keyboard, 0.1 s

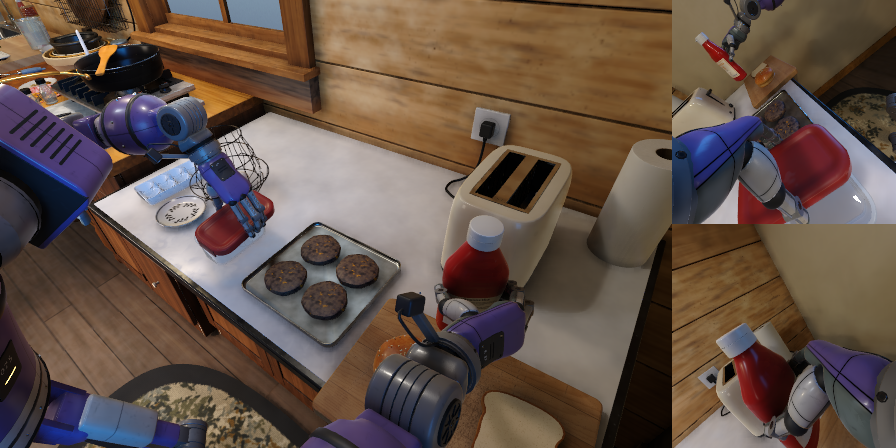R 158 423 336, 4 43 90, 100 -2 -3, 69, tips 15 6 125, 20 90 125, 4 90 126, -13 86 122. L -251 507 622, -5 99 14, -76 -13 63, 94, tips 16 7 124, 20 -103 125, 4 -101 125, -13 -101 122. Camera 613, -5 65 76, 100 7 0

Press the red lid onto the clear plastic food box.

R> x15 L> f1 x15 thumb -1 0 0 middle 1 0 1 ring -1 -1 0
